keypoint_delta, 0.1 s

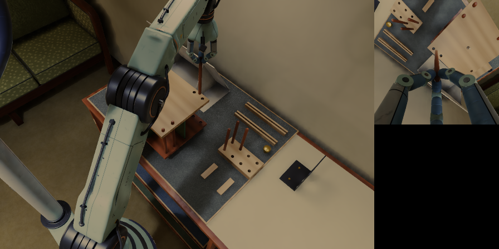R 47 623 678, 1 100 0, -85 1 52, 7, tips 0 -10 147, 11 5 148, -10 6 148. Base. Camera 1876, 0 83 56, 100 0 0

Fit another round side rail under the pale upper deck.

R485505524494500504505500497t500508496i486494492m514494492 B500500500
